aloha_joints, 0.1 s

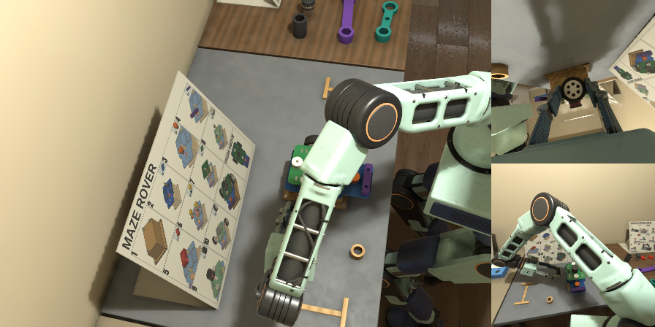R joints -45 59 28 85 -49 104 -11, 332 270 76, 18 -85 -50, 98 21 0, 54. Torso joints 310. Base. Camera 148 757 1140, 28 -44 -85, -90 -42 -8
[-0.786, 1.031, 0.493, 1.482, -0.847, 1.809, -0.189, 0.39, 0.310, 0.000, 0.000, 0.000]

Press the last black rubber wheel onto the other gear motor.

[-0.795, 1.009, 0.462, 1.503, -0.831, 1.788, -0.202, 0.31, 0.309, 0.000, 0.000, 0.000]
